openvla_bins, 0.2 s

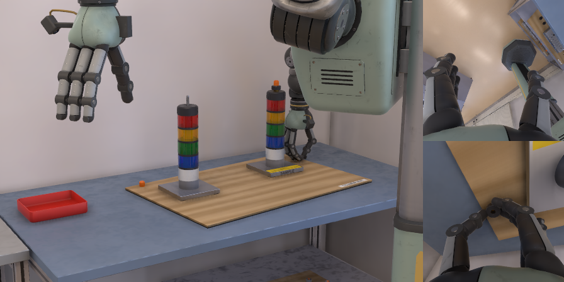R 276 42 2232, 1 97 24, -93 10 -35, 21, tips 0 -20 145, 23 6 146, 0 19 147, -23 87 141. L -168 -61 1087, 1 97 24, 40 -22 89, 126, tips 0 76 145, 23 -74 147, 0 -74 147, -23 -74 147. Base. Camera 608, 0 -97 -24

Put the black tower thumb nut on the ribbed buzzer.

128 128 128 128 128 128 12 128 129 127 128 128 128 128 128 128 128 125 129 128 128 128 128 128 128 255 128 128 128 128 128 128 128 128 128 128 128 128 128 128 128
